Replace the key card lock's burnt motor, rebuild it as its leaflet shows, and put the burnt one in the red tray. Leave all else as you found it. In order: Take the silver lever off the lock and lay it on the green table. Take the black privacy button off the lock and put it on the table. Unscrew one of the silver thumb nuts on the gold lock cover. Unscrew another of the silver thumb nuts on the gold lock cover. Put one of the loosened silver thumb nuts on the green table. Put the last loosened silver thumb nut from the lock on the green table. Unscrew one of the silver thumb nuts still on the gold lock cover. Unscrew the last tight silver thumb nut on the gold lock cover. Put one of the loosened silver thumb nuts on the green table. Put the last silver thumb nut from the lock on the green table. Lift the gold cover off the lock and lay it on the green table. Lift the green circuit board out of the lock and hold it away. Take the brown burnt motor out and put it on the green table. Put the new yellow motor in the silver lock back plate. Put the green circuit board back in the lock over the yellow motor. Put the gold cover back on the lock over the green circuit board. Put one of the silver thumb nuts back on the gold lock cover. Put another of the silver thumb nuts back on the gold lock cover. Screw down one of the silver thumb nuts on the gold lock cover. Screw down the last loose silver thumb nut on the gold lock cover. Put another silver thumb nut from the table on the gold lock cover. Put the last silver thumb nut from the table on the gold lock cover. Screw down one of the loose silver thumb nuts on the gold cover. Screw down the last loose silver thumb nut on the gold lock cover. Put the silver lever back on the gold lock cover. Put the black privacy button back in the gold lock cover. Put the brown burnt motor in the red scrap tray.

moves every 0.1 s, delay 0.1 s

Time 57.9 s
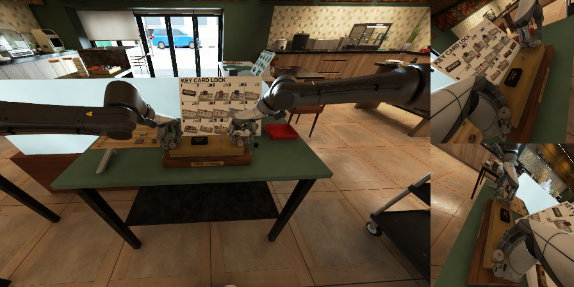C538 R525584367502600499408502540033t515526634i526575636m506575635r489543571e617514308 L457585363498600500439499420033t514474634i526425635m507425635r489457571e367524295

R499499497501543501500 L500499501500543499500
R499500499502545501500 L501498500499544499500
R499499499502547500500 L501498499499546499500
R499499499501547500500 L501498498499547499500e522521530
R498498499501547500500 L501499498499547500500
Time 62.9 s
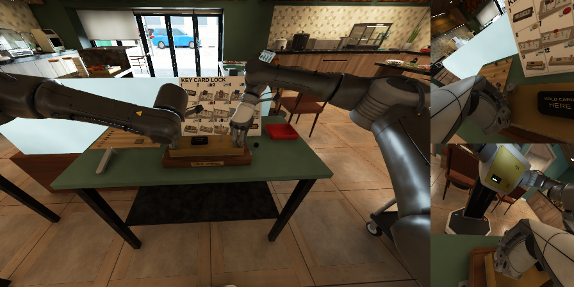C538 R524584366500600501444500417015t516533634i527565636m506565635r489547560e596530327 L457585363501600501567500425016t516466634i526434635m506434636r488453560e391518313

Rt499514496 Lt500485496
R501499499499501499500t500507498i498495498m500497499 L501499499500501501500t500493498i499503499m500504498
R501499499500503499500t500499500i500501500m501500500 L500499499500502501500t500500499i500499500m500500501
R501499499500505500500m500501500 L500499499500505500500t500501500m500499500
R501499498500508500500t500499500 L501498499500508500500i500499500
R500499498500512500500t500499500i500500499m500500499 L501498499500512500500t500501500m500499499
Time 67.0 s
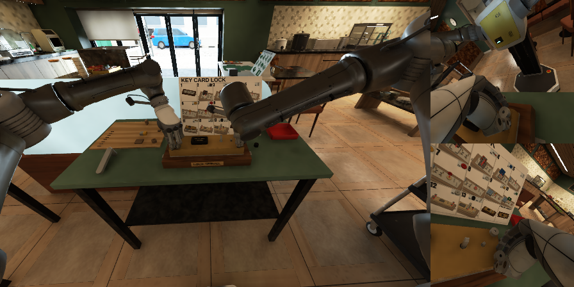C538 R525584366500600500555501583019t516532634i526567635m507567635r489544571e591504320 L457585363500600499432500573021t515470634i526433636m507431635r489457571e389534317

R500499499500477500500t500510497i499496499r500500497 L501499499501477500500t501489497e484495488
R500499499500469501500t500512497i499495499m500495499r500500497 L501499499500468500500t501489497i499505498r500500497
R500499499500464501500t501513496i499494498m500495498r500500497e534509485 L501499499500464500500t501488497i499506498m500506498r500500497
R501499499501463501500t500511497i499495498r500500497 L500499499501464499500t501486496i499507498m500507498r500500497
R501499499501464501500t500513496r500501497 L500499499501464499500t501484495r500500497e479486477
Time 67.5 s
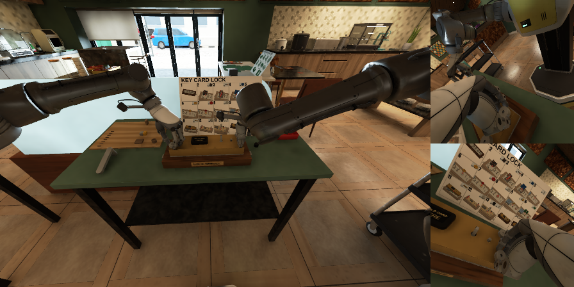C538 R525585366500600499511501599017t516533634i525566635m506566635r489544566e604507315 L457585363499600500406499535017t516467634i526434635m506434635r489457567e379531309

R500499499500464501500t500514496i499494498m501494498r500501497 L500499499500464499500t501484495i498507498m500507497r500499497
R500499499500463501500t500514496 L500499499501463499500t501484495r500499497
R500499499500463501500t500514496m500493497r500501498e513500488 L500499499501463500500t501485495r500499497
R500499499499464501500t500514496 L500499499501464500500t501485496r500499498
R500499500499464500500t500514496r500502499 L500499499501464499500t501484496
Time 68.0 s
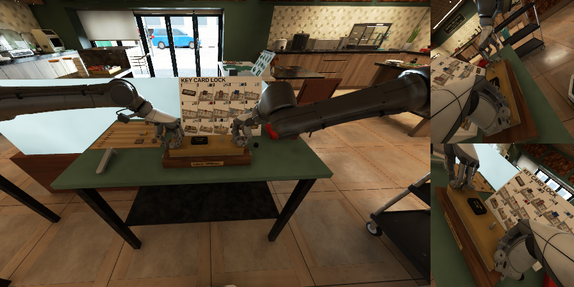C538 R524585366501600500446501584016t516534633i526567635m507567635r489545561e616510307 L456585363499600500405499468017t516467634i525434635m507435635r489456562e370522297

R500499500500464500500t499513496 L500499499501464499500t501484496r500498499
R500499500500464500500t499514496 L500499499501464500500t500484495
R500499500500464500500t499514496 L500499499501463500500t500485495
R500500500500463500500t499514496 L501499499501463499500t500485495e507502509
R500500499500463500500t499514496m500494498 L501499499500463500500t500485495
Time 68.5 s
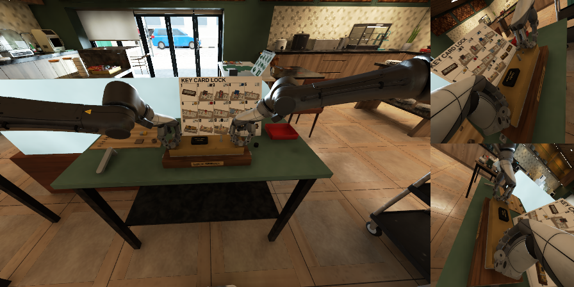C538 R524585367501600500405501533016t516534634i526567635m506566634r489547560e615510308 L456585363499600500446500416016t516466634i526433635m507434635r489453560e368520295

R500499499499463500500t499514496 L500499499500463500500t500485495
R500499499499463500500t499514496e481524525 L501499499500463501500t500485495
R500500499499463499500t499514495 L500499499500463501500t500485496
R500500499499463499500t499514495 L500499499500464501500t500485496
R499500499499463499500t498514495e469515524 L501500499500464501500t500485495e532492524
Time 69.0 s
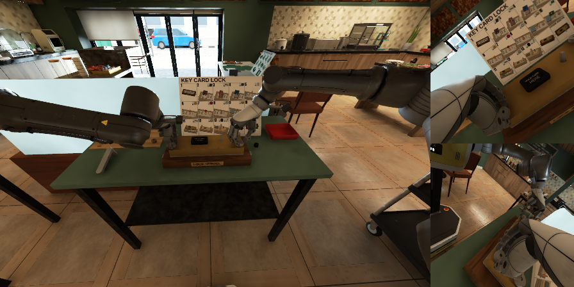C538 R524585366500600501406500466016t516534634i526566635m506566635r489547560e609523318 L456585363501600500511500401017t516466634i525433635m507434635r489453560e377518303

R500500498500463499500t498514496 L501500499499463501500t500485495
R500499498500465499500t498514496 L500499499499465501500t500485495
R500500499499477498500t498514496 L500499499499477501500t499485495
R500500499499490498500t498514496 L501499498500491502500t499485495
Rt498514496 Lt499485495i499507498
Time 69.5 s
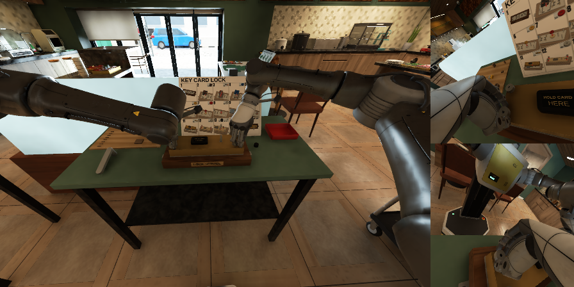C538 R524585366499600500442500419016t516534633i526566635m506566635r489547560e596529327 L456585363501600501565500424017t516467634i525434635m507434635r489453560e390515312

Rt498514496 Lt499485496
Rt498511497i499495499m500496498 L500499499499500500500t499488497i499506498m500506498
R500499498500502499500t499504499i500498499m500498499e498497500 L500500499499501500500t500496499i499502499m500503499
R501499498501503499500t500499500i500501500m500501500 L500500499499503500500t500500499i499500500m500500499
R501499498501505499500 L500499499499505500500t500501500i500499500m500499500
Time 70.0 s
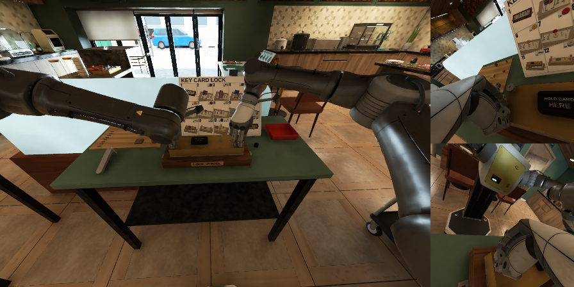C538 R524585366500600500443500418017t516533634i526566635m506566635r489547560e596528327 L456585363500600501566501425017t516466634i526433635m507434635r489453560e391515313

R500498499500508499500i500501500m500501500 L500499499500508500500i500499500m500499500
R500497499500513499500t500499500i500501500m500501500 L500497499500513500500t500501500i500499500m500499500
R501497498500519500500t500498500i500503500m500503500 L500496499500519500500t500502500i500497500m500497500
R501497498500529500500t499495500i500506500m500507500r500499503e522492486 L500497499500529500500t499506500i500494500m500493500r500501503e477504484
R501498499500540500500t499495500r500498506 L500499499500540500500m500493500r500502506
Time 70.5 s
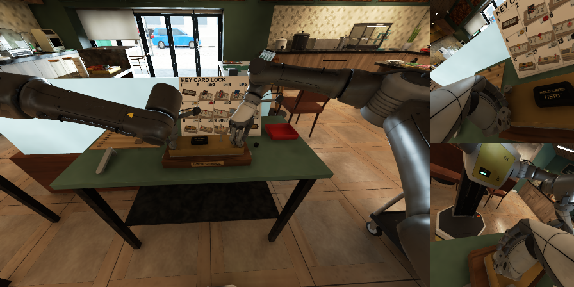C538 R524584366501600500427501432022t515531634i526569635m506568635r489547560e600526324 L457584363500600500549500413022t515469634i526430635m507431635r489453560e386516310

R500499499501546501500m501504500r500497507e530483475 L499499498500545499500t499503500m500496500r500503507
R500499499501547501500t500499500r500498506 L498499498500547499500r500502506
R501499499501547500500r500499504 L498499499500547499500r500501504e475505475
R501499499501546500500i500501500r500500503e510468476 L499499500500546499500r500500503
R500499499501542501500e500463480 L499499500500542499500
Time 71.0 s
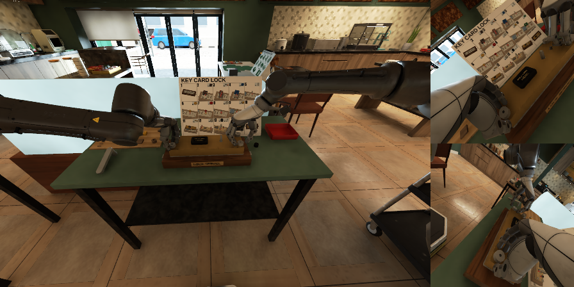C538 R524584367502600499400502506032t515526634i526574635m507575635r489543569e614515312 L457584363498600500470499405033t515474634i526425635m507424635r489457569e371519297

R500498498502537502500 L499499500500537498500
R500498498501535501500 L499499500500535498500
R499500497501537500500e504507500 L500499501500537499500e503507509
R499501498501540500500 L501499501499539500500e505520516
R500500500502543501500 L501499499499543500500
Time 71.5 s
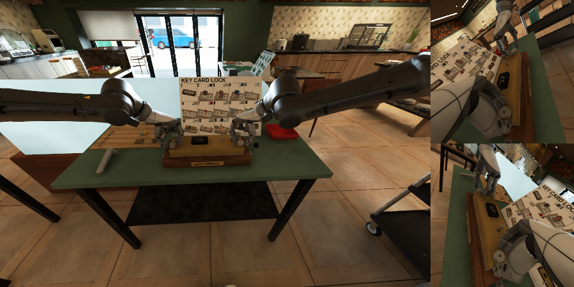C538 R525584366501600498429502571033t515526634i526575635m507575635r489544571e615504305 L456584363499600501414500449033t515474634i526425635m507424635r489457571e369519295

R500498500502545500500 L500499498499546500500
R500498500501547499500 L501498498499547500500
R499499500501547499500 L501499498498547500500
R500500499500547499500e457488522 L501499499498547500500e535515534
R501499499500545499500 L501500499498546500500
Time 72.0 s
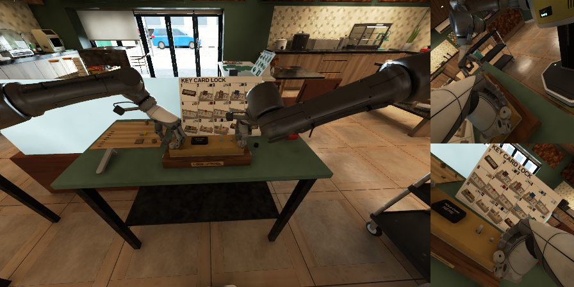C538 R525584366499600499505501600033t515526634i526575635m507575635r489544571e605505313 L456584363500600501404499529033t515474634i526425635m507424635r489457571e377531307

R501499499501536498500 L502500498499537501500
R500501499500525498500 L502502498499525501500
R500502498500514498500 L501502498499514501500
hold
R500499499 L500499499
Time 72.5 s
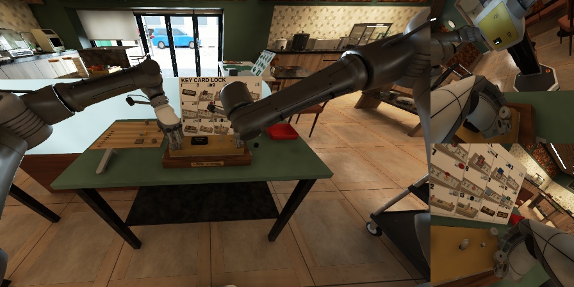C538 R525585366499600500559501581033t515526634i526575635m507575635r489544571e590502320 L457585363501600500436501577033t515474634i526425635m507424635r489457571e390536317

hold
R500499499500500500500 Lt500499500i500501500m500501500
Rt501504500i500496500m500496500 Lt501496500i500504500m500504500
L500499499i500505500m500505500
R500499499500499500500i500496500m500496500 L500498499500499501500t501496500i500505500m500505500
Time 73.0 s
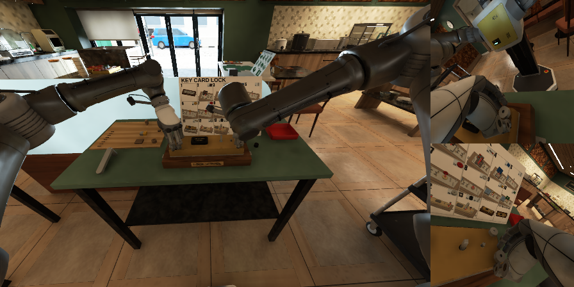C538 R525585366500600500559500580028t515528634i526573635m507572635r489544571e589502320 L457585363500600500436500577028t515471634i526428635m507427635r489457571e390536318

Rt500503500i500496500m500496500 Lt500497500i500505500m500505500
R501499499500499500500i500496500m500496500 L500499499500499500500t500497500i500505500m500505500
R501499500500498500500t500503500i500496500m500496500e500499499 L500499499500498500500t500497500i500501500m500505500
R500499499500497500500t500498500i500496500m500496500 L500499499501497500500t500501500i500501500m501500500e500498500
R500499499500495500500i500496500m500501500 L500499499501495500500t500495499i499504499m500502499e498496498
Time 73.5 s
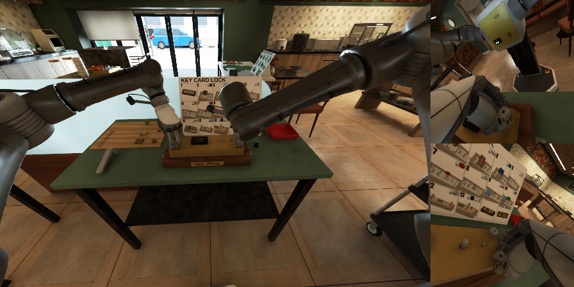C538 R525584366500600500557500582020t515531634i526567635m507567635r489544571e589501320 L457585363500600500434500575019t515468634i526432636m507433636r489457571e390535318

R500499499500491500500t500500501i499500500m500499500 L500499499500491500500t501489497i499507498m500505497r500500497
R500499499500486500500t501507499i499498499m500497499 L500499499500486500500t501489497
R500499499500477501500t501513497i499496498m500494498r500500497 L500499499500477500500t501489497i499508498m500506498r500500497
R501499499500468501500t501510497 L500498499500468500500t501488497r500500497
R501499499500464500500t501511497i499496499m499494498r500500497e533510486 L500498499501464499500t501487496i498509497m499507497r500500497e475491479
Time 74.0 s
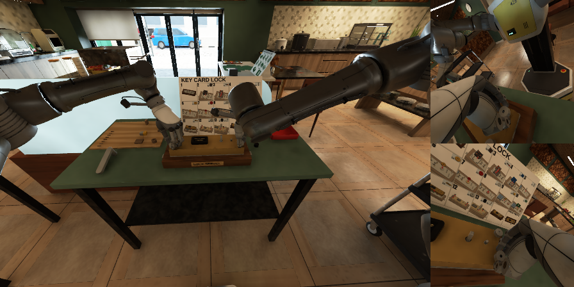C538 R525584366500600499531501595018t515532634i526565635m507566635r489544569e596503317 L457585363499600500415499553017t516467634i526433636m507434635r489456568e385533314

R501499499500464500500t501512497i499495499m499493497r500500497 L500499499501463499500t501485495i498509497m499507497r500500497
R501499499500464501500t501514496r500500497 L500499499501464499500t501484495r500499497
R501499500500463502500t501515496i499493498m500492497r500500497e527509485 L501499499501464499500t501485496i498510497r500499497e482485478
R501499499500463501500t501515496r500501497 L500499499501463500500t501485496r500499497
R501500499500464501500t501515496r500501497 L500499499501463500500t501484495m500506498r500499498
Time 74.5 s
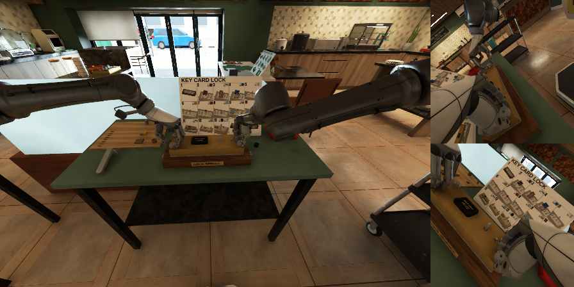C538 R524584367501600499464501593017t516532634i525565635m507566635r489544564e611508310 L456585363499600500401499488016t516467634i526434636m506435634r489455562e372527302

R501500499500464501500t500515496r500501497 L500499499501464500500t501484495
R502500499499464501500t500515496 L500499499501464499500t501484495r500498499
R502500500499464500500t500514496m500491496r500501498 L500500499501464499500t501484495
R501500501500465500500t500514496r499502499 L501500499501465500500t501484495
R501499501500465500500t500514496 L501499499501465500500t501484495
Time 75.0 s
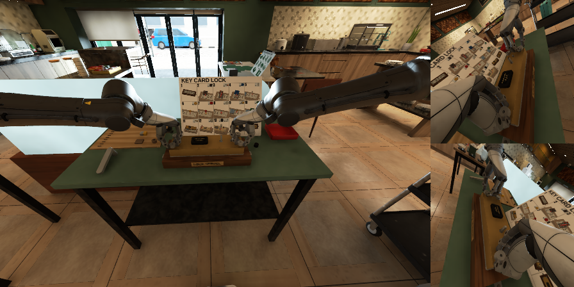C538 R524585367501600500414502551017t516533634i526565635m507566635r489546560e615506306 L456585363499600500430499429016t516466634i526434636m506435635r489453560e368520294

R501499500499464500500t500514496 L501500499501464500500t500484496e507502509
R501499500499463501500t500514496 L501500499501463500500t500485495
R501499500499463501500t500514496e488527522 L501499499500463500500t500484495
R501499500499463500500t500514496 L501499499500464500500t500484495
R500499500499463500500t500514495m499491496 L501499499500464501500t500484495
